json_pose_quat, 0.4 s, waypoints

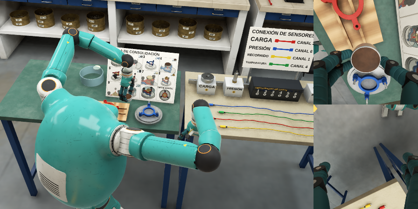R 297 -383 162, 0 0 -100, 0 100 0, 126, tips 0 -75 146, 12 74 147, -12 74 147. L 427 124 107, -2 -1 -100, 99 16 -2, 46, tips 0 33 145, 12 -31 146, -12 -30 146. Base. Camera -615 -771 1260, 62 42 -66, 58 -81 4
{"right": {"position": [0.297, -0.383, 0.162], "rotation": [0.002, 0.001, -1.000, 0.000], "gripper": 0.126, "thumb": [0.000, -0.075, 0.146], "index": [0.012, 0.074, 0.147], "middle": [-0.012, 0.074, 0.147]}, "left": {"position": [0.427, 0.124, 0.107], "rotation": [0.006, -0.647, -0.763, 0.009], "gripper": 0.046, "thumb": [0.000, 0.033, 0.145], "index": [0.012, -0.031, 0.146], "middle": [-0.012, -0.030, 0.146]}, "base": [0.000, 0.000, 0.000]}

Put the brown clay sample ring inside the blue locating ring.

{"left": {"position": [0.461, 0.008, 0.106], "rotation": [0.001, -0.623, -0.783, 0.008], "gripper": 0.031, "thumb": [0.000, 0.022, 0.143], "index": [0.012, -0.021, 0.144], "middle": [-0.012, -0.021, 0.144]}}
